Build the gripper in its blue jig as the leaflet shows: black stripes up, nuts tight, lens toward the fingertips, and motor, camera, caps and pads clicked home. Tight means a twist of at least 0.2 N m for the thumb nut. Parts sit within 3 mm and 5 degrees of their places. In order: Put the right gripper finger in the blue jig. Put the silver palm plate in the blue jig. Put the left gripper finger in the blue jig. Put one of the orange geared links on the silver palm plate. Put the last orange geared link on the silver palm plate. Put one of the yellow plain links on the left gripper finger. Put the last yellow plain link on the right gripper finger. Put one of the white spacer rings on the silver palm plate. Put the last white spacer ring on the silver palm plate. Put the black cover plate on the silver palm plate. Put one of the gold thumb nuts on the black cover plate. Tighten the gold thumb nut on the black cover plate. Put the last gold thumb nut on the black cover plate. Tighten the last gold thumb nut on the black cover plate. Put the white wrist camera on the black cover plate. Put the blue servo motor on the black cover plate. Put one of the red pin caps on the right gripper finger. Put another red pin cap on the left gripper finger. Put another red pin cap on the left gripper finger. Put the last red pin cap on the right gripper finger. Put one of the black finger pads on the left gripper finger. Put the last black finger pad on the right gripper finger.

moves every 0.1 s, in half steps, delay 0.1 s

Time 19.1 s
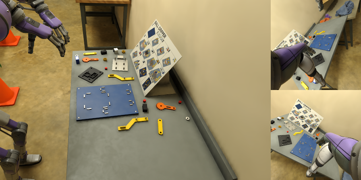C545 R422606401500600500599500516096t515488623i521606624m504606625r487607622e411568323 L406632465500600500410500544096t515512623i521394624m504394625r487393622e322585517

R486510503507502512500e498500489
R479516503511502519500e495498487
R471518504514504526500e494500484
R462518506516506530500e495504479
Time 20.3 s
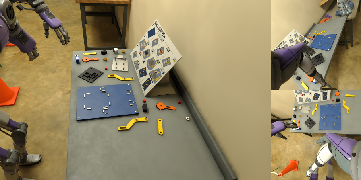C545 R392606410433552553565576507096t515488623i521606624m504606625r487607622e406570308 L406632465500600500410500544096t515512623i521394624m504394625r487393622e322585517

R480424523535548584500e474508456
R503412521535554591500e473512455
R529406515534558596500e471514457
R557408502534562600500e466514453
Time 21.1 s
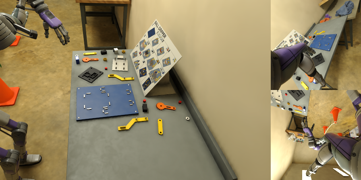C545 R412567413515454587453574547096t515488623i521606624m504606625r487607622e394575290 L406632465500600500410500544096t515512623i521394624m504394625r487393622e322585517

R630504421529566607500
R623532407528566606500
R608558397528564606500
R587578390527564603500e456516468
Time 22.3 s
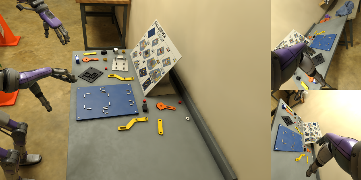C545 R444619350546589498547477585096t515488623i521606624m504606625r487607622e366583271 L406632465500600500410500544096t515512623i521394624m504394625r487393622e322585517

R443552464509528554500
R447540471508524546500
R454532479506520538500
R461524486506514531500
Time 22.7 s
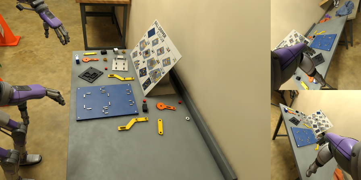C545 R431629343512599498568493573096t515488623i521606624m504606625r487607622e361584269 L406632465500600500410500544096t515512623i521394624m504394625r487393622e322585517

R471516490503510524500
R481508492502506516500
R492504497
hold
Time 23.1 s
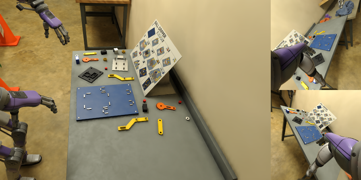C545 R426631341500600500572500570096t515488623i521606624m504606625r487607622e360584268 L406632465500600500410500544096t515512623i521394624m504394625r487393622e322585517

hold
hold
B502502500
B507506501
B514511502
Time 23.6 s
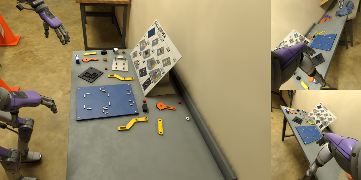C545 R426631342500600500572500570096t515488623i521606624m504606625r487607622e361584270 L407631466501600500410501543096t515512623i521394624m504394625r487393622e323585518

B520516502
B527521503
B532526504
B536530504
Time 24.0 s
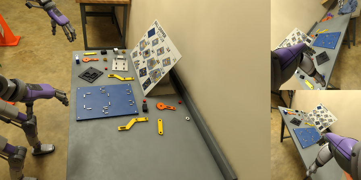C545 R437631354500600500571500570096t515488623i521606624m504606625r487607622e372584281 L416631477501600500410501543096t515512623i521394624m504394625r487393622e332585529

B539532504
B542534505
B544536506
B544536505
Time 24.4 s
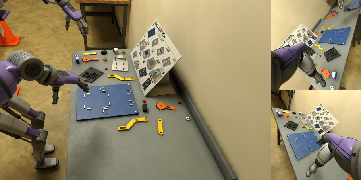C545 R451631371500600500570500571096t515488623i521606624m504606625r487607622e384584294 L428631494500600500409500541096t515512623i521394624m504394625r487393622e341585542

B543535505
B541534505
B538531505
B535528504
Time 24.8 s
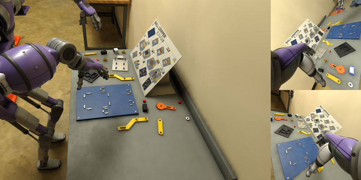C545 R469631394500600500569500573096t515488623i521606624m504606625r487607622e406584318 L444632516500600500408500540096t515512623i521394624m504394625r487393622e358585565

B529524503
B524520503
B518515502
B512509501
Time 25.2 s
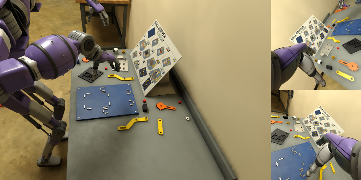C545 R478631405500600500568500573096t515488623i521606624m504606625r487607622e414584327 L452632528500600500408500539096t515512623i521394624m504394625r487393622e365585574

B505504500
hold
hold
hold
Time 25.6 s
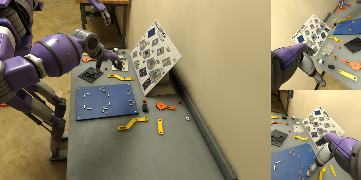C545 R479631407500600500568500573096t515488623i521606624m504606625r487607622e417584331 L453631529500600500408500539096t515512623i521394624m504394625r487393622e367585577

hold
hold
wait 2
Rm500499500
Ri498500500m500488501r500493501
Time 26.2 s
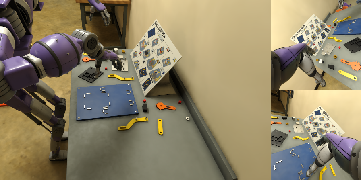C545 R479631407500600500568500573096t515488623i521606624m504606625r487607622e417584331 L454632529500600500408500539096t515512623i521394624m504394625r487393622e367585577

Ri496500500m500457488r500467498
Ri495500500m501442464r502439474
Rm502456455r502445453
Ri498500500m502480465r504470450
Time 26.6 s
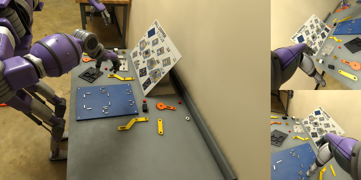C545 R479631407500600500568500573077t515488623i517605624m505553602r486556609e417584331 L454632529500600500408500539096t515512623i521394624m504394625r487393622e367585577

Rm501495485r502493473
Rm501498493
Rm500500496r500500495
R503500495500504500500t500505501i500495501m500500497
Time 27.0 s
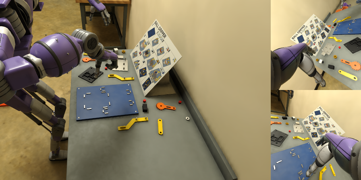C545 R479631407500600500568500573072t515488623i516606624m506543577r490540570e417584331 L454632529500600500408500539096t515512623i521394624m504394625r487393622e367585577

R512502486500514500500t500510502i500490502
R523514477500528500500t500512501i500489501
R534532467500540500500t500511500i500487496
R540550462500548500500t500510494i500489491
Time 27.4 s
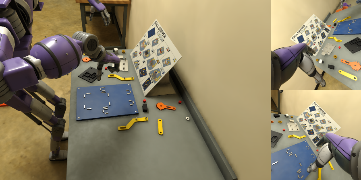C545 R483633403500600500578500562055t515499625i516594625m506543575r490540566e417585331 L454632529500600500408500539096t515512623i521394624m504394625r487393622e367585577

R545564458500556500500t500511488i500488484
R547572455498560499500t501512483i501489486
R549572453498560499500t501510487i501489492
R550574451498562499500t501511492i501490497
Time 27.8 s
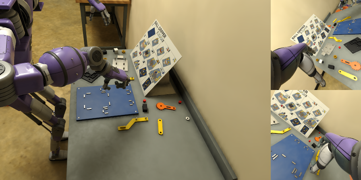C545 R495650392499600500598501518029t517515609i516576608m506543575r490540566e421587332 L454632529500600500408500539096t515512623i521394624m504394625r487393622e367585577

R547570455499562497500t500503498i500499499m500500499
R547572455499562497500t500509498i501494498m500500497r500500498
R549574453498562499500t500502500i500498500m500501500r500500501e558514532
R546572456498558499500t500502500m500500501r500500501e557518536
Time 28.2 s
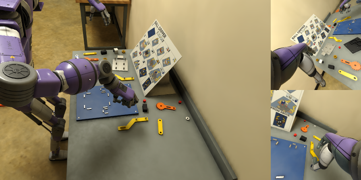C545 R505666383499600500596501472017t517524606i517569607m506544573r490540565e432591338 L454632529500600500408500539096t515512623i521394624m504394625r487393622e367585577

R542560463498548499500t501501501r500500501
R531554472500536500500t500503499i501495499m500500499r500500499
R518542483500522500500t500501500i500500501m499500500r500500499
R510522492498510499500i500501500m500500501r501500500
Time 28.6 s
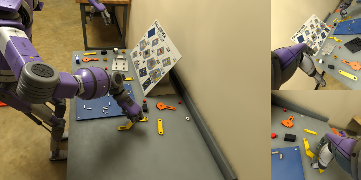C545 R512676377499600500586501448015t517525606i517567607m506544574r490540566e439594343 L454632529500600500408500539096t515512623i521394624m504394625r487393622e367584577

R504510498m500500501r500500501
hold
R500500500
hold
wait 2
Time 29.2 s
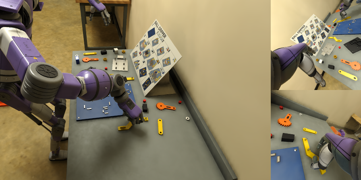C545 R513678376500600500584500446017t517525607i517569607m506544575r490540566e441596345 L454632529500600500408500539096t515512623i521394624m504394625r487393622e367584577

R499512502
R498526503
R499532504500502500500
R501526503
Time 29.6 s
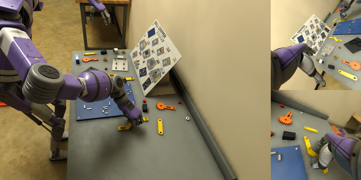C545 R512682377500600500584500446017t517525607i517569607m506544575r490540566e441597346 L454632529500600500408500539096t515512623i521394624m504394625r487393622e367584577

R501520503
R502514501
R502508501
R502504501
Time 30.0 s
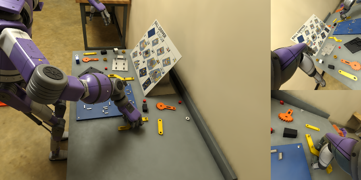C545 R513686377500600500584500445017t517525607i517569607m506544575r490540566e443600347 L454632529500600500408500539096t515512623i521394624m504394625r487393622e367584577

hold
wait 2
Rt501505500i501495500
hold
Ri500495500
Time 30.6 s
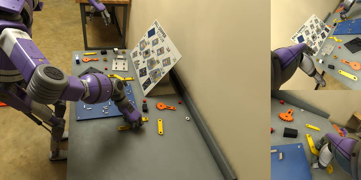C545 R513686377500600500584500445012t517528607i518566608m506544575r490540566e443600348 L454632529500600500408500539096t515512623i521394624m504394625r487393622e367584577

Rt500502500i500495500
Ri500495500
Rt500502500i500500501
Rt500499499i500499499
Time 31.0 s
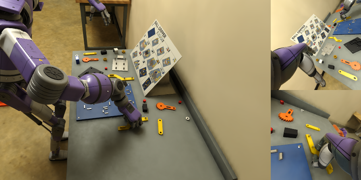C545 R513686377500600500584500445009t517530606i518562608m506543574r490540566e443600348 L454632529500600500408500539096t515512623i521394624m504394625r487393622e367584577

Rt500503498i501496498m500500498r500500498
Rt500506497i501492496m500500497r500500497
Rt501507497m500500497
Rt501508497i502491496m500500497r500500497
Rm500500497r500500497
Rm500500497
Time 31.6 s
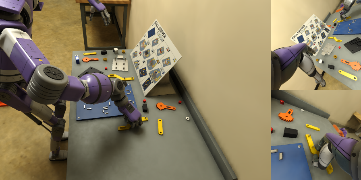C545 R513686377500600500584500445007t517531606i518561608m506544571r490540563e443600348 L454632529500600500408500539096t515512623i521394624m504394625r487393622e367584577

Rm500500497r500500497
hold
Rm500500497r500501497
hold
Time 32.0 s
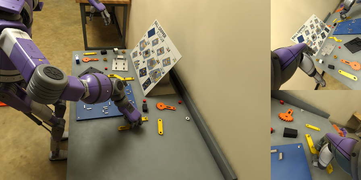C545 R513686377500600500584500445007t518531606i519561608m506544567r490540559e443600348 L454632529500600500408500539096t515512623i521394624m504394625r487393622e367584577

Rm500500497r500501498
hold
hold
R500498500m500501499r500501499
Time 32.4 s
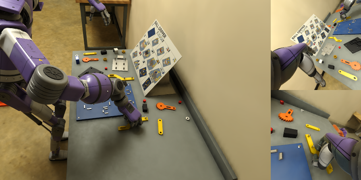C545 R513686377500600500584500445007t518531606i519562608m506544564r490541557e443600348 L454632529500600500408500539096t515512623i521394624m504394625r487393622e367584577

R500492500
R500484500
R500478500
R500474500
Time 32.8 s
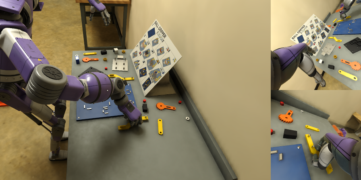C545 R513684377500600500584500445007t518531607i519561608m506545563r490542556e442599347 L454632529500600500408500539096t515512623i521394624m504394625r487393622e367584577

R501478498
R500490500
hold
hold
